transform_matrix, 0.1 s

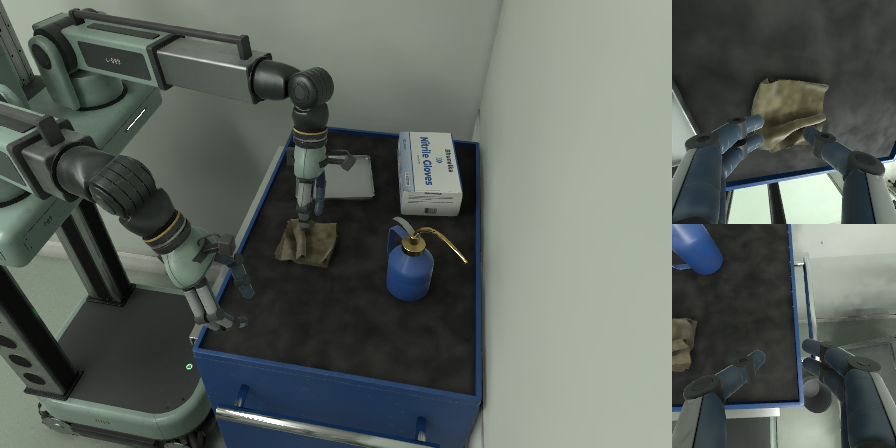R 588 -360 113, 50 0 -87, 0 -100 0, 40, tips 0 -29 145, 12 28 147, -12 28 147. L 630 -91 60, 0 -23 -97, 0 -97 23, 43, tips 0 30 145, 12 -30 147, -12 -30 147. Camera 821 -793 733, -14 71 -69, 98 19 0
right matrix: 0.867 -0.002 0.498 0.588 -0.002 -1.000 0.001 -0.360 0.498 -0.002 -0.867 0.113; gripper: 0.040; thumb: 0.000 -0.029 0.145; index: 0.012 0.028 0.147; middle: -0.012 0.028 0.147
left matrix: 1.000 0.000 0.002 0.630 0.000 -0.973 -0.231 -0.091 0.002 0.231 -0.973 0.060; gripper: 0.043; thumb: 0.000 0.030 0.145; index: 0.012 -0.030 0.147; middle: -0.012 -0.030 0.147

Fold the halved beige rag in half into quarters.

right matrix: 0.867 -0.002 0.498 0.588 -0.003 -1.000 0.001 -0.360 0.498 -0.002 -0.867 0.113; gripper: 0.041; index: 0.012 0.029 0.146; middle: -0.012 0.029 0.146
left matrix: 1.000 0.000 0.002 0.629 0.000 -0.995 -0.099 -0.099 0.002 0.099 -0.995 0.076; gripper: 0.042; index: 0.012 -0.029 0.147; middle: -0.012 -0.029 0.146
